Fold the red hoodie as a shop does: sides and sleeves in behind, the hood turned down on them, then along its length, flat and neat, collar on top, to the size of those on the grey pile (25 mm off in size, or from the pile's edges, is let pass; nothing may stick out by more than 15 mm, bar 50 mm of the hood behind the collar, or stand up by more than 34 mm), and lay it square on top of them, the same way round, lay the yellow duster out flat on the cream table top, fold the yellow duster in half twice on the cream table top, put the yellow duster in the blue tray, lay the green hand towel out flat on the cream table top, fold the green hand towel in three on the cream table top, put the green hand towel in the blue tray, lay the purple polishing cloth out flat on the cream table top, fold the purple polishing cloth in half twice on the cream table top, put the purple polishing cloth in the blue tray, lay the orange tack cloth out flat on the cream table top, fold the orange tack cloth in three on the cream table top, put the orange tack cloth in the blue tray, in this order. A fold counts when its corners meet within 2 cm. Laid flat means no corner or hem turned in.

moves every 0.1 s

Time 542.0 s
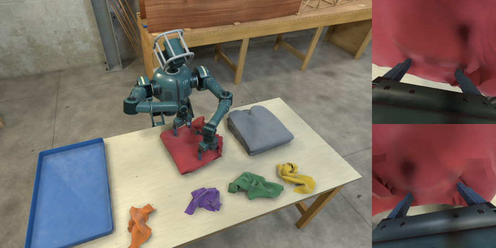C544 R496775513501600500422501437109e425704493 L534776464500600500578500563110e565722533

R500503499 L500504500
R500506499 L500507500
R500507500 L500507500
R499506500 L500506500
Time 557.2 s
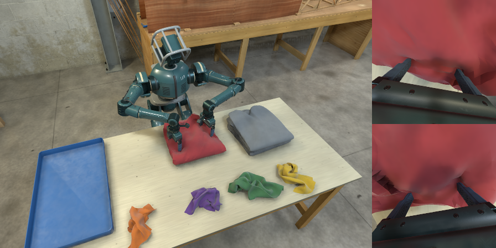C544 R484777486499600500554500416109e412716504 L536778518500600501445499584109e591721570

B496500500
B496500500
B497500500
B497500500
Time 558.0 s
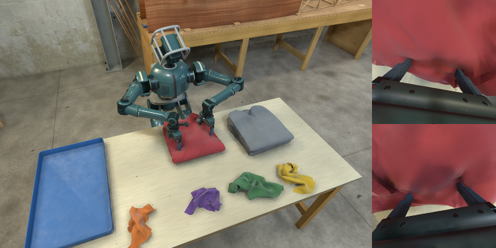C544 R483777488499600500554500416109e411716507 L536778520500600501445499584109e590721573

hold
hold
hold
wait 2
B499500500
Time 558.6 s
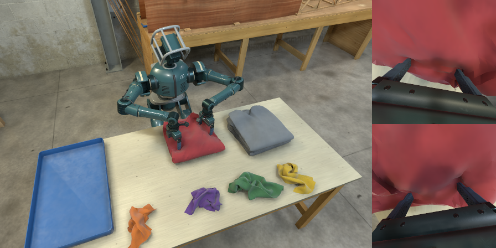C544 R483777488499600500554500416109e411716507 L535778521500600501445499584110e590721573

hold
B498500500
B498500500
B497500500
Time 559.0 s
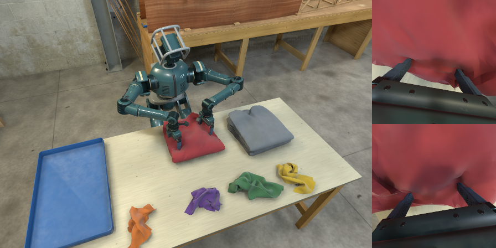C544 R483777489499600500554500416109e410716508 L535778522500600501445499584109e589721574

B497500500
B497500500
B497500500
B496500500
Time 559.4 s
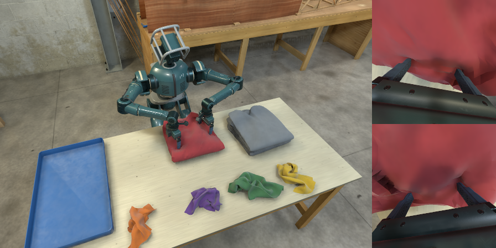C544 R482777490499600500554500416109e410716509 L535778523500600501445499584109e589721575

B496500500
B496500500
B496500500
B495500500
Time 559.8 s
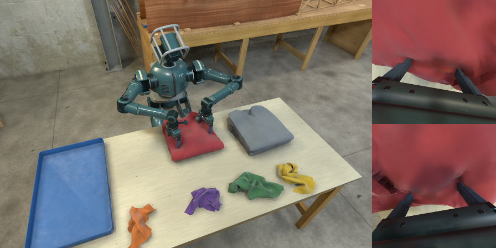C544 R481777492499600500554500416109e409716511 L534778525500600501445499584109e588721577

B495500500
B495500500
B495500500
B495500500
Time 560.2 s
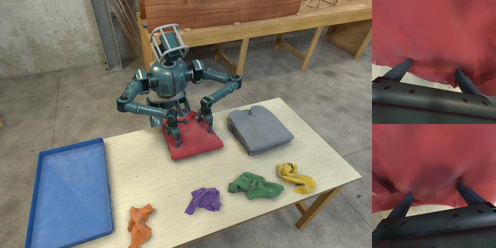C544 R481777494499600500554500416109e409716513 L533778527500600501445499584109e588721579

B495500500
B495500500
B495500500
B495500500
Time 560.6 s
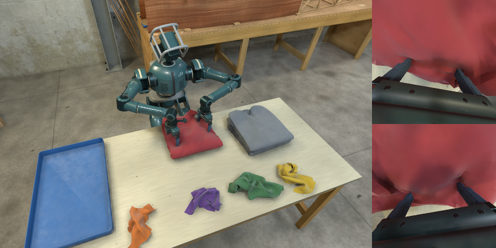C544 R480777497499600500554500416109e408716515 L533778529500600501445499584109e587721581

B494500500
B494500500
B495500500
B495500500
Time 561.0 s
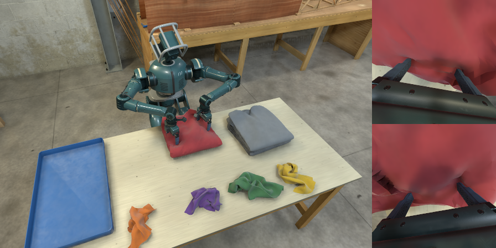C544 R479777499499600500554500416109e407716517 L532778531500600501445499584109e586721583

B495500500
B496500500
B496500500
B496500500
